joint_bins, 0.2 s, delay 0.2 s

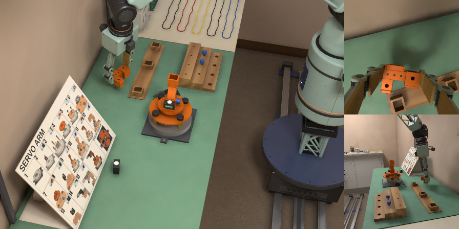R joints -25 50 80 -14 47 59, 901 340 77, 12 -14 -98, -41 -91 8, 87. Torso joints 54. Base. Camera 426 1780 1339, 12 -70 -71, -98 -20 4

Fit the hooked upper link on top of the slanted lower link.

123 130 124 129 136 158 109 128 128 128 128
